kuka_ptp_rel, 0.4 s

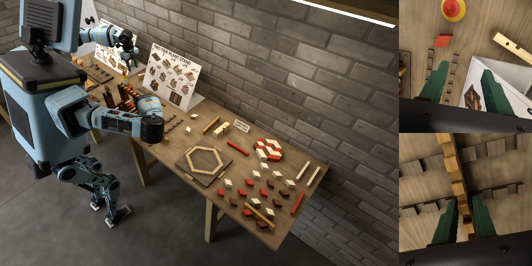R joints 105 69 -109 129 -105 74 -28, 347 -304 32, 0 0 -100, -100 -1 0, 22. L joints 111 21 -93 74 -87 89 -36, 568 112 153, 0 0 -100, 100 0 0, 46. Torso joints 471. Base. Camera -210 -1157 1076, 50 45 -74, 66 -75 0

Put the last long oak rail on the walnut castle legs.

R: PTP_REL {A1 0.01, A2 0.23, A3 0.15, A4 -0.32, A5 0.21, A6 0.02, A7 -0.12}
